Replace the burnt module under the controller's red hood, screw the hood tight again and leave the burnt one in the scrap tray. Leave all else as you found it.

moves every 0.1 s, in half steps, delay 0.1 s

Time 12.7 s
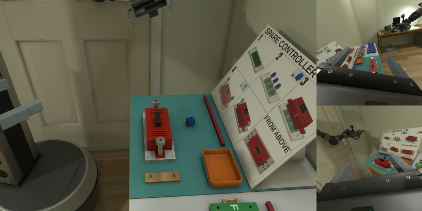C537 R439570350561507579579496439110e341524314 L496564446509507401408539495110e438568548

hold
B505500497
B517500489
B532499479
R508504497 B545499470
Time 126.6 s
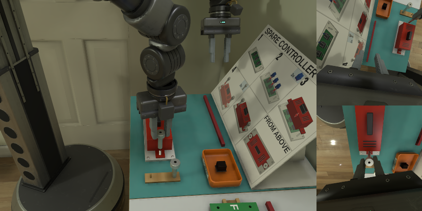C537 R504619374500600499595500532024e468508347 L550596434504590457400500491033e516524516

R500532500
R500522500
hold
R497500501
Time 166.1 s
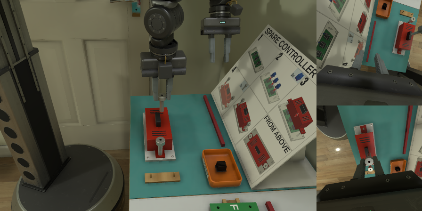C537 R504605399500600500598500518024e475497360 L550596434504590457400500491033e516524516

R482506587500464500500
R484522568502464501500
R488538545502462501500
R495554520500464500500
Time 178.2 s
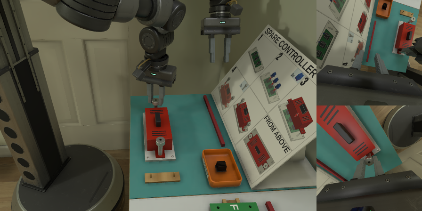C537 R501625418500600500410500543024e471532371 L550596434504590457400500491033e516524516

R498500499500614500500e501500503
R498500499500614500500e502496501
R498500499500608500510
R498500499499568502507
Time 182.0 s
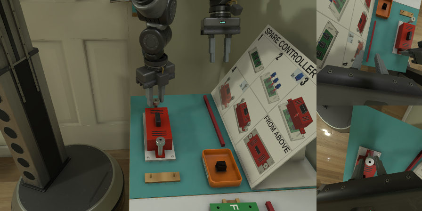C537 R500625418500600500575500566031e479512379 L550596434504590457400500491033e516524516

hold
R501500498500500500469
hold
hold
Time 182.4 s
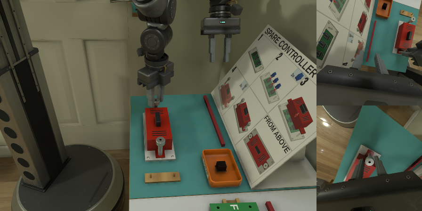C537 R501625418500600499567501574031e479511380 L550596434504590457400500491033e516524516

R499498502
hold
hold
hold
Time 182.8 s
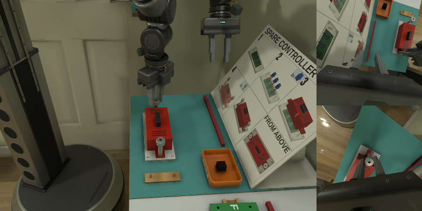C537 R501625418500600500567500574025e479511380 L550596434504590456400500491033e516524516

hold
hold
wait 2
R498500499500548500500
R498500499500594500500
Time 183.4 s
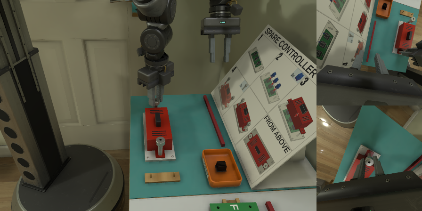C537 R501625418500600500570500571024e479511380 L550596434504590456400500491033e516524516

R499500497500612500500
R499500497500612500500
R498500499500612500500
R498500499500612500500
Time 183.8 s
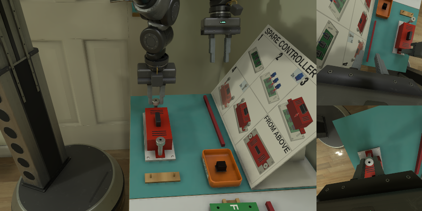C537 R501625418500600500600500497024e477518376 L550596434504590456400500491033e516524516

R498500499500614500500
R498500499501614498500
R498500499500614500500
R498500499500614500500
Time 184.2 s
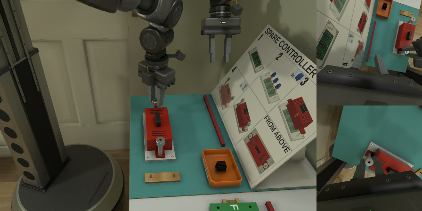C537 R501625418500600500565500424024e474525373 L550596434504590456400500491033e516524516

R498500499500612500500
R498500499500612500500
R498500499500612500500e493514497
R498500499500614500500e496504498
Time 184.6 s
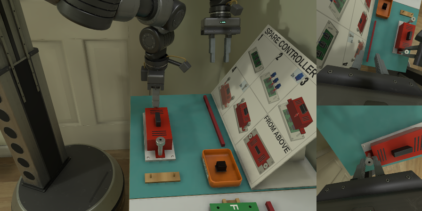C537 R501625418500600500487500401024e472531371 L550596434504590456400500491033e516524516

R498500499500612500500e500500500
R498500499500612500500e500500500
R498500499500612500500e500500500
R498500499500614500500e502498501
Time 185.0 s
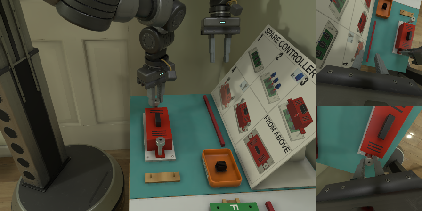C537 R501625418500600500418500443024e471532371 L550596434504590456400500491033e516524516

R498500499500614500500e502498501
R498500499500614500500e500502500
R498500499500612500500e500500500
R498500499500614500500e500502500
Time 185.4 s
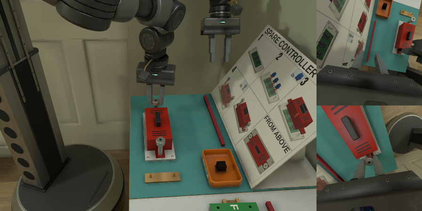C537 R501625418500600500403500524024e471532371 L550596434504590456400500491033e516524516

R498500499500612500500e500502500
R500500500500614500500e501500503
R500500500500612500500e499504502
R500500500500606500510e501500503
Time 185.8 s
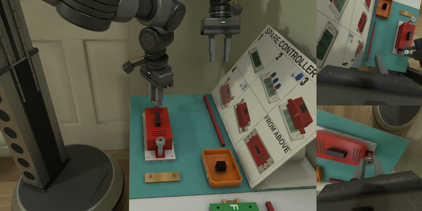C537 R501625418500600500452500588024e471532371 L550596434504590456400500491033e516524516

R500500500500566500507
R500500500500526500500
hold
hold
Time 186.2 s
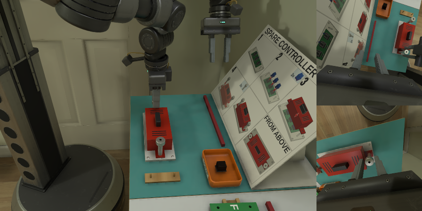C537 R501625418500600500491500600031e471532371 L550596434504590457400500491033e516524516

hold
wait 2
R500500500500454500500e509482504
R498500499500406500500
R498498499500388500500
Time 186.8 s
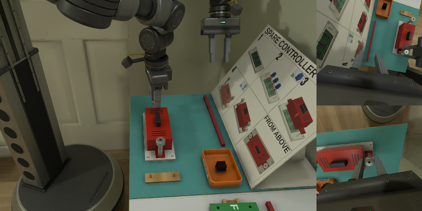C537 R501625418500600500468500595031e472531371 L549596434504590457400500491033e516524516

R500500500500388500500
R500498500500388500500e516466514
R500500500500386500500
R500498500500388500500
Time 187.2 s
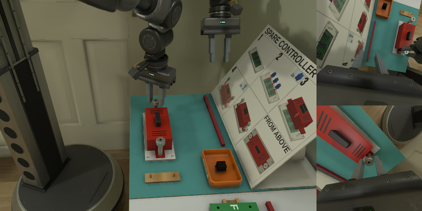C537 R501625418500600500408500540031e474524373 L550596434504590457400500491033e516524516

R500500500500386500500
R498500499500388500500e513466519
R498500499500386500500e507476510
R500498500500386500500e503492503
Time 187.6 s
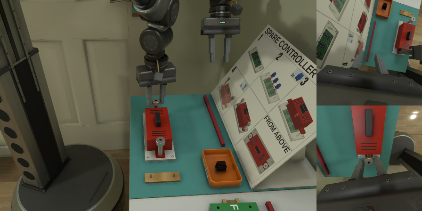C537 R500625418500600500409500459031e477518376 L550596434504590457400500491033e516524516

R500500500500386500500e500500500
R501500498500388500500e500498500
R501498498500388500500e499500497
R500498500500386500500e499502497
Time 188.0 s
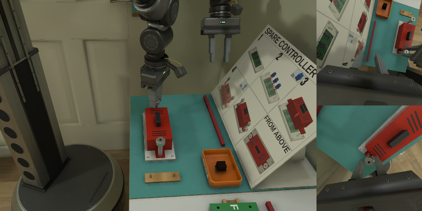C537 R501625418500600500470500405031e477516377 L550596434504590457400500491033e516524516

R500500500500386500500e500500500
R500500500500388500500e501500503
R500500500500388500500e497504497
R500500500500388500500e497504497
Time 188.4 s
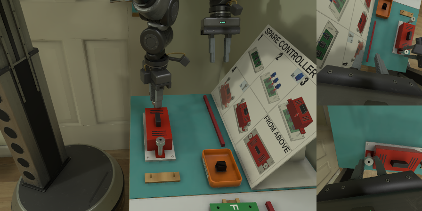C537 R501625418500600500550500414031e477516377 L550596434504590456400500491033e516524516

R498500499502386501500
R499500502502388501500e502494501
R500500500500386500500e499502497
R500500500500388500500e500502500
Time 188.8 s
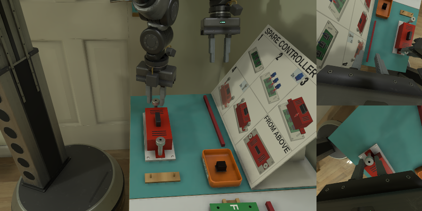C537 R500625418500600500598500480031e478516377 L549596434504590457400500491033e516524516

R500498500500386500500e500496500
R500500500500386500500
R500500500500394500500
R498500499500434500500
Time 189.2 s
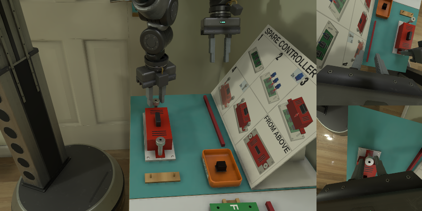C537 R501625418500600500581500559031e478515377 L550596434504590457400500491033e516524516

R497498501500476500500
R500500500
R500500500500500500469
hold
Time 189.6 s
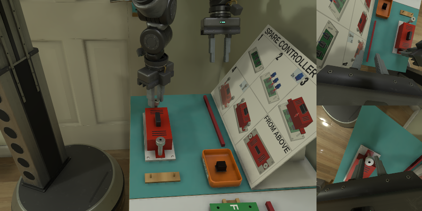C537 R501625418500600500567500574031e479513379 L550596434504590457400500491033e516524516

hold
hold
hold
hold
R498500499500508500500
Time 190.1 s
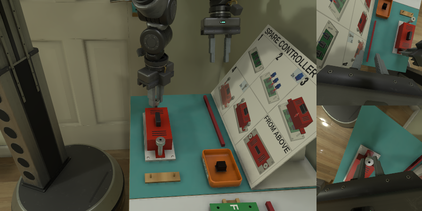C537 R501625418500600500567500574023e479513379 L550596434504590457400500491033e516524516

R498500499500548500500
R498500499500588500500
R498500499500610500500
R498500499500614500500
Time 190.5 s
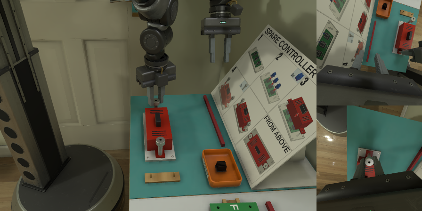C537 R501625418500600500592500538023e478515377 L550596434504590456400500491033e516524516

R498500499500612500500
R498500499500612500500
R498500499500614500500
R498500499500614500500
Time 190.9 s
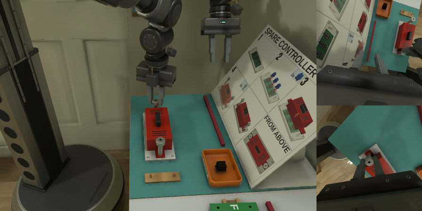C537 R501625418500600499590500457023e475522374 L550596434504590456400500491033e516524516

R498500499500614500500
R498500499501614498500
R498500499501614498500
R498500499500614500500e491516496
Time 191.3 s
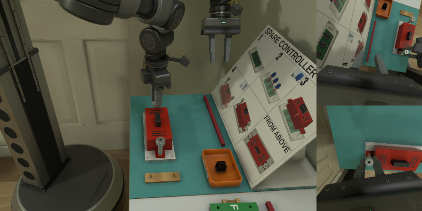C537 R501625418500600500528500404023e472529372 L550596434504590456400500491033e516524516

R498500499500614500500e496508498
R498500499500614500500e500500500
R498500499500612500500e498504499
R498500499500614500500e498502499
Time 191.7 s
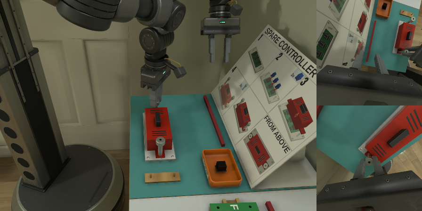C537 R501625418500600500448500415023e471532371 L550596434504590456400500491033e516524516

R498500499500612500500e500500500
R498500499500612500500e500502500
R498500499500614500500e500500500
R498500499500614500500e502496501
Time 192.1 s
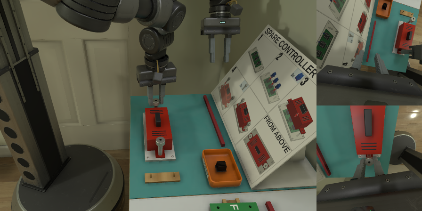C537 R501625418500600500402500482023e471532371 L550596434504590457400500491033e516524516

R498500499500612500500e502498501
R498500499500612500500e502498501
R498500499500614500500e500502500
R498500499500614500500e500502500
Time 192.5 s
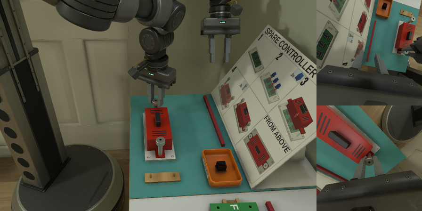C537 R501625418500600500420500561023e471532371 L550596434504590457400500491033e516524516

R498500499500614500500e500500500
R498500499500604500510e499502502
R498500499500566500508
R498500499500524500500
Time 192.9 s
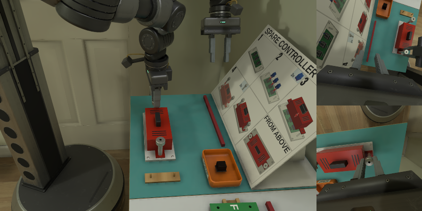C537 R501625418500600500486500599026e471532371 L550596434504590456400500491033e516524516

hold
hold
R502498501
hold
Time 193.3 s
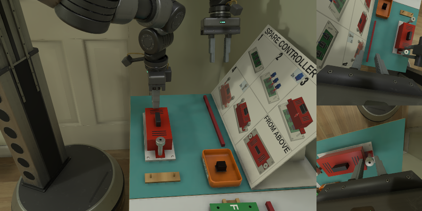C537 R500625418500600500491500600031e471533371 L549596434504590457400500491033e516524516

hold
hold
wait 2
R500500500500492500500
R500500500500454500500
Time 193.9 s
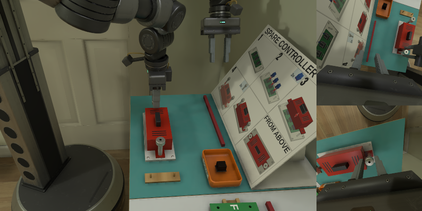C537 R501625418500600500490500599031e471532371 L549596434504590457400500491033e516524516

R500500500500412500500
R499500502500392500500e515470507
R499500502500388500500
R500498500500386500500
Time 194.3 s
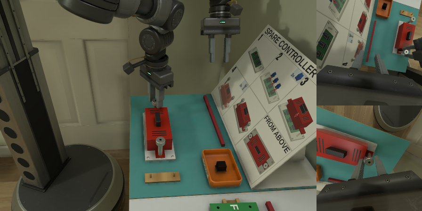C537 R501625418500600500433500574031e473529372 L549596434504590457400500491033e516524516

R500498500500386500500
R498500499500386500500e514464513
R498500499500386500500
R500498500500390500500
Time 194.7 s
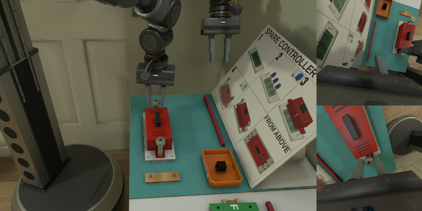C537 R500625418500600500400500499031e475522374 L550596434504590457400500491033e516524516

R500498500500386500500
R500500500500386500500e505486509
R500500500500386500500e501496503
R501500498500388500500e499500497
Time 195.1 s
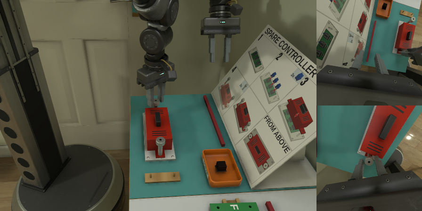C537 R500625418500600500434500425031e477517377 L550596434504590456400500491033e516524516

R500500500500388500500e500498500
R500500500500386500500e500498500
R500500500500388500500e499502497
R500498500500386500500e499502497
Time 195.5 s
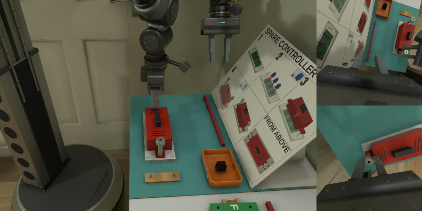C537 R501625418500600500511500401031e477516377 L550596434504590457400500491033e516524516

R498500499500388500500e499500497
R498500499500386500500e500498500
R500500500500386500500e500502500
R502498501502386501500e498502495
